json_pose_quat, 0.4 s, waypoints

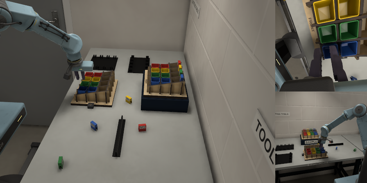R 466 251 116, 2 21 -98, 100 2 2, 16. Base. Camera 782 -785 731, -2 83 -55, 100 4 2
{"arm": {"position": [0.466, 0.251, 0.116], "rotation": [0.069, -0.697, -0.709, -0.084], "gripper": 0.016}, "base": [0.000, 0.000, 0.000]}

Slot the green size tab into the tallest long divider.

{"arm": {"position": [0.471, 0.112, 0.104], "rotation": [0.049, -0.685, -0.725, -0.055]}}
